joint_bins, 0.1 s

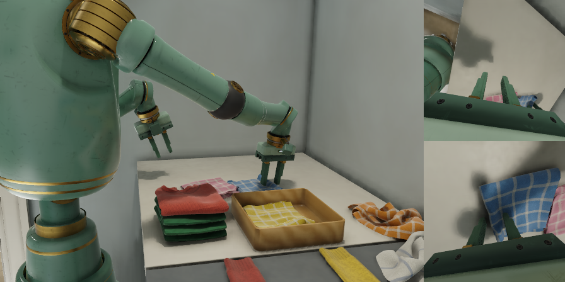R joints 62 10 -54 36 85 -95 -30, 583 -178 822, -5 13 -99, -97 23 8, 37. L joints 14 13 -43 126 54 -137 -10, 360 92 892, 35 -2 -94, 89 -30 34, 30. Torso joints 379. Base. Camera -233 -977 1222, 58 78 -24, 81 -59 1

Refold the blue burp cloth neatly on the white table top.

128 127 128 125 127 130 126 87 128 128 128 128 128 128 128 70 128 128 128 128
